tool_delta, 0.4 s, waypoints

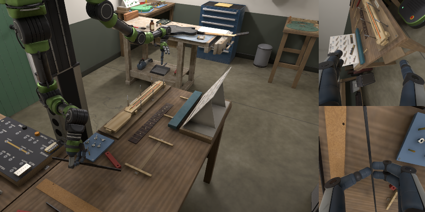R -362 840 723, 0 100 -1, 18 1 98, 0, tips 0 -10 128, 12 8 130, -12 8 131. L 56 738 1747, 7 52 -85, -27 83 49, 126, tips 0 75 145, 12 -74 147, -12 -74 147. Base. Camera 1787, 1 57 82, 100 -2 0

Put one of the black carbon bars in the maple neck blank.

R493627442498499456499t500504498i500497498m500496498 L500500500 B500500500
